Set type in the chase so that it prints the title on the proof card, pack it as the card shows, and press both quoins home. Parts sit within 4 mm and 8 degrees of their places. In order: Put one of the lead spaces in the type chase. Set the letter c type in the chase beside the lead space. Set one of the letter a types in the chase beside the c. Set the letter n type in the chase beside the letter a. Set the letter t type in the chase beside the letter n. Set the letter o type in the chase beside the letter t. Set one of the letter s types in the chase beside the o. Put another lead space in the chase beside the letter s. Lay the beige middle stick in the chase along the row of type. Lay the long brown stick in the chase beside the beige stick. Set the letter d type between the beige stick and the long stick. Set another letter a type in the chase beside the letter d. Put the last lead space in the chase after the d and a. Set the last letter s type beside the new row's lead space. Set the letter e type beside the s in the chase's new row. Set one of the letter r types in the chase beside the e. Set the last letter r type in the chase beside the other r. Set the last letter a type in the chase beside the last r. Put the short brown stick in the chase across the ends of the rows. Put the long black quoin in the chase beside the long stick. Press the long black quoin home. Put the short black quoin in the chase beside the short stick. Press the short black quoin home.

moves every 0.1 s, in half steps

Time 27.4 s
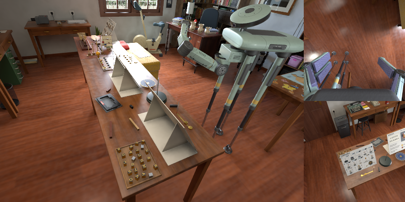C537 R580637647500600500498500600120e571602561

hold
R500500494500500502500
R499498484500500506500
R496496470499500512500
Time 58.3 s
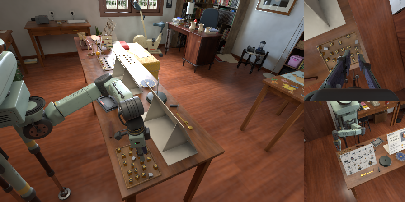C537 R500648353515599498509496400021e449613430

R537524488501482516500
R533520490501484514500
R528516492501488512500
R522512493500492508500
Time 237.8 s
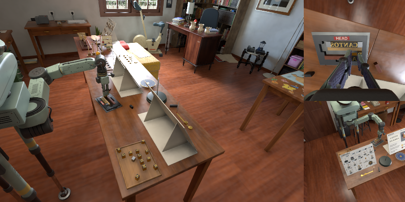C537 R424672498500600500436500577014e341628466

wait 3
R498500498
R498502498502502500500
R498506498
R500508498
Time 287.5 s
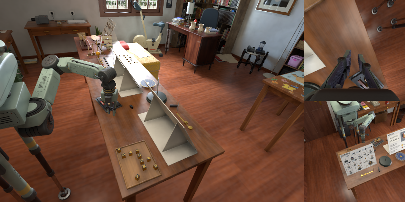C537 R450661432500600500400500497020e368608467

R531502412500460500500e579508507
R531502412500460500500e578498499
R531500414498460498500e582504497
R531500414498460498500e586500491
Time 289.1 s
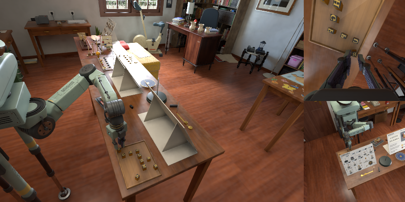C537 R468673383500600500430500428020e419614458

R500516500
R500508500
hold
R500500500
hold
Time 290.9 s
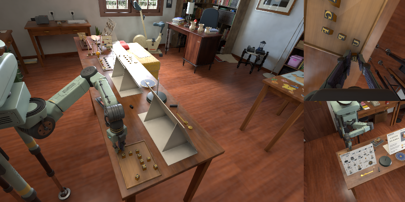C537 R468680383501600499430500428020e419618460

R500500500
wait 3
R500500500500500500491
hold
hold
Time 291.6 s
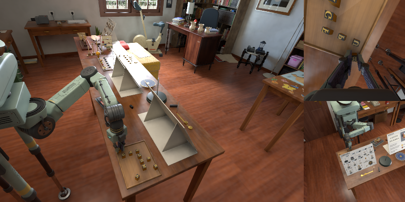C537 R468680383501600499430500428015e419618460

hold
hold
R500500500500500500495
hold
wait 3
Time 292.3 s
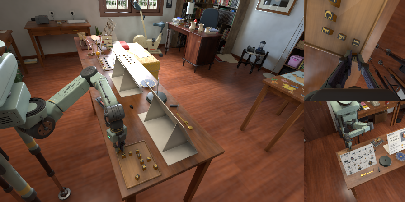C537 R468680383501600499430500428014e419618460

R500494500
R500484500
R500472500
R500462500e496476494
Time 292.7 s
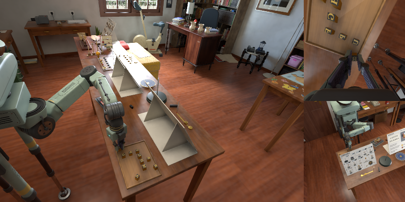C537 R468675383501600499430500428014e419617459

R500450500
R500442502
R497444510500504502500
R492452527500512502500
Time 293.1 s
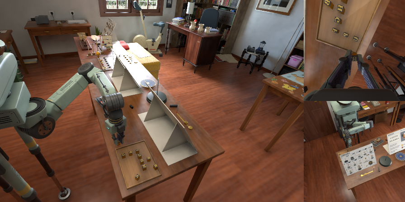C537 R467664384500600499429500430014e417612459

R483472551500524500500e457508525
R476490572500532500500
R473498582502536500500
R473498584502538502500e430534534
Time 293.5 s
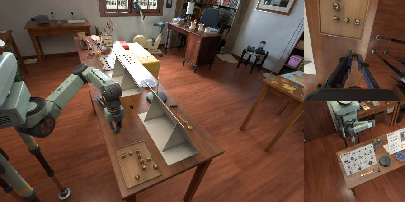C537 R462661399501600499414500448014e406617466

R473500582502540502500e419506525
R471500586502540500500e413500521
R469500584500540500500e411492514
R469500584500540502500e415500511
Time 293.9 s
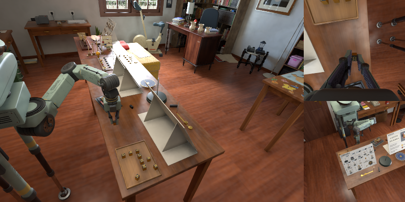C537 R456661417500600499403500476014e387618470

R471500584502538502500e418494503
R471498586502540500500e422498501
R469500586500540500500e422490497
R471500584500540500500e434500498
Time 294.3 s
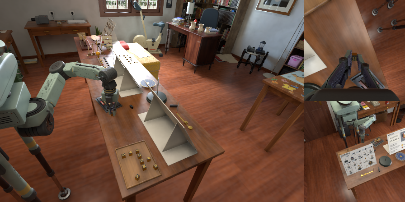C537 R450661436500600499400500504014e370618471

R473500582502540500500e441498494
R473500584502540500500e443498489
R471498584502538500500e449502491
R471498584502540500500e451494487
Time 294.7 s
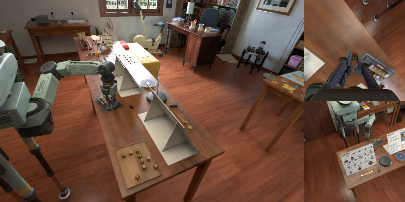C537 R444661453500600500405500532014e358618469

R471500584502540500500e459496488
R471500584500540502500e468508494
R471500584500538500500e469496492
R471500582502538500500e473490490
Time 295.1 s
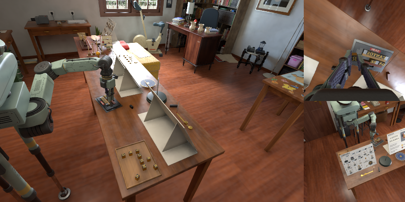C537 R439661469500600499416500555014e351618468

R473498576502536500500
R476498570502534500500e488514499
R482504559502528500500
R485512547502522500500
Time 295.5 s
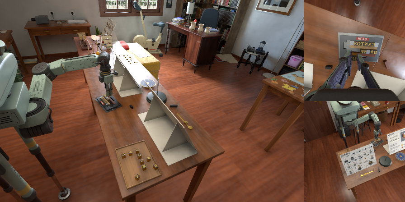C537 R434662485500600500433500574014e347620467

R490528529500514500500
R495538514e494518502
R498538504
R500532500
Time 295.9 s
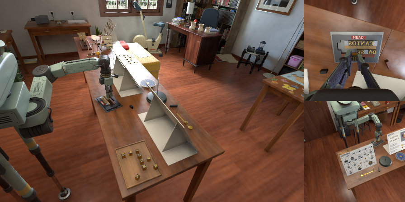C537 R433669488500600500436500577014e346624468

R500526500
R500516500
R500508500
R500502500500502500500
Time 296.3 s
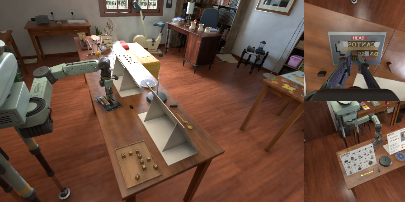C537 R432672488500600500436500577014e346627468

R500500500
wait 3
R500502498
R498506498
R498508498
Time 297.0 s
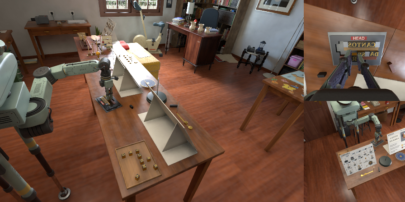C537 R432673487500600500437500578014e346627468

R500508500
R500508500
R500508500
R500508500
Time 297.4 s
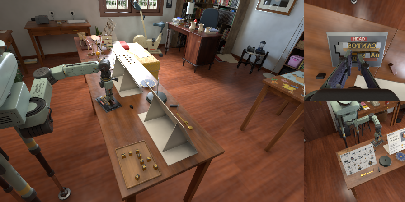C537 R432674487500600500437500578014e345628468

R500508500
R500508500e500496498
R500506500
R500504500
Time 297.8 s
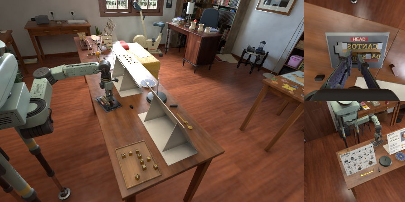C537 R432676487500600500437500578014e345628468

R500504500
R498504502
hold
R498500502
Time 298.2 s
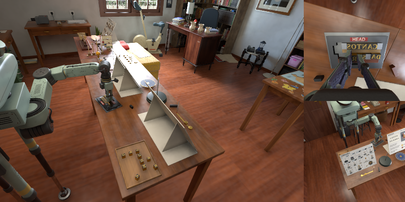C537 R432677488500600500437500578014e345629468

R498500502
hold
hold
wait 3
R500500500502500502514
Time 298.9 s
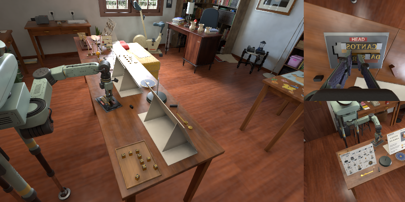C537 R432677488500600500437500578014e345629468

R500500500502500502506
R500500500500500500500
hold
hold
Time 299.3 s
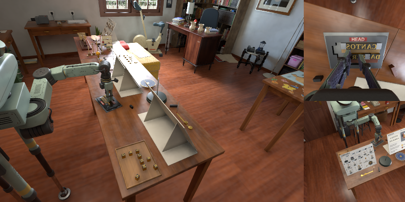C537 R432677488499600501437499578021e345629468

hold
R500492500e498488500
R500484500
R500474498
